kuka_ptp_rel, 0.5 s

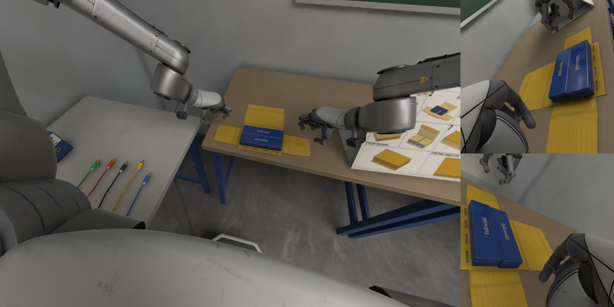R joints 114 63 -131 115 -141 6 -110, 569 -168 63, 13 9 -99, 63 76 15, 29, tips 14 19 122, 16 82 124, 7 47 80, -10 44 71. L joints 116 62 -134 115 -139 4 -117, 562 176 59, 14 -4 -99, -57 81 -12, 29, tips 14 -19 123, 17 -81 123, 6 -47 80, -11 -43 72. Torso joints 673. Base. Camera 125 16 510, 55 13 -83, 23 -97 0

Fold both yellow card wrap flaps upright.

R: PTP_REL {A1 -2.23, A2 -2.83, A3 -1.96, A4 -2.59, A5 -5.48, A6 -3.83, A7 -4.35}
R: GRIP(27.8)
R: SET_thumb({thumb_x -0.4, thumb_y 1.1, thumb_z -0.2})
R: SET_index({index_x 0.8, index_y -1.8, index_z -0.3})
R: SET_middle({middle_x -0.3, middle_y -0.1, middle_z 1.1})
R: SET_ring({ring_x 0.0, ring_y 0.0, ring_z 0.8})
L: PTP_REL {A1 -5.24, A2 -2.85, A3 3.78, A4 -0.51, A5 -8.70, A6 2.99, A7 4.55}
L: GRIP(27.5)
L: SET_thumb({thumb_x 0.1, thumb_y -0.7, thumb_z -0.8})
L: SET_index({index_x 0.1, index_y -0.1, index_z 0.2})
L: SET_middle({middle_x 1.0, middle_y 0.0, middle_z 0.1})
L: SET_ring({ring_x -0.2, ring_y -1.2, ring_z 0.2})
